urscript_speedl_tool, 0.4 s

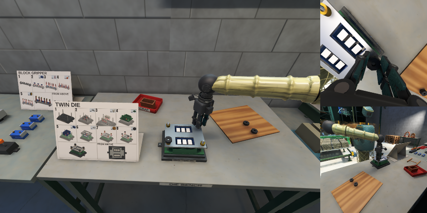R 210 524 533, 0 100 0, 88 0 48, 31. Base. Camera 659, 0 62 79, 100 0 0

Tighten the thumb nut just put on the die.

speedl(in_tool([0.000, 0.000, 0.000, 0.00, 0.00, 1.78]), a=5)
rq_move(210)
set_base([0.000, 0.000, 0.000])
